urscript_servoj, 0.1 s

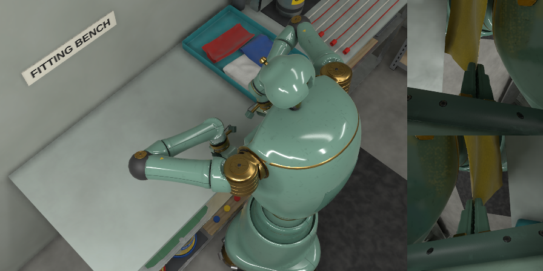R joints 91 37 -109 138 123 -87 34, 216 -127 869, -54 0 -84, 84 -1 -54, 2. L joints 90 37 -108 137 124 -88 32, 221 126 867, -54 0 -84, -84 2 54, 2. Torso joints 287. Base. Camera -161 704 2330, 34 -36 -87, -72 -69 1
servoj([1.5803, 0.6416, -1.9053, 2.4148, 2.1473, -1.5232, 0.5893]) # right
rq_move(250) # right
servoj([1.5672, 0.6387, -1.8888, 2.3923, 2.1603, -1.5436, 0.5548]) # left
rq_move(250) # left
set_torso([0.287])
set_base([0.000, 0.000, 0.0000])

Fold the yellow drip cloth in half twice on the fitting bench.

servoj([1.5408, 0.6430, -1.9130, 2.3410, 2.1185, -1.5297, 0.5275]) # right
rq_move(244) # right
servoj([1.5270, 0.6339, -1.8961, 2.3184, 2.1300, -1.5479, 0.4972]) # left
rq_move(244) # left
set_base([0.000, 0.000, 0.0001])
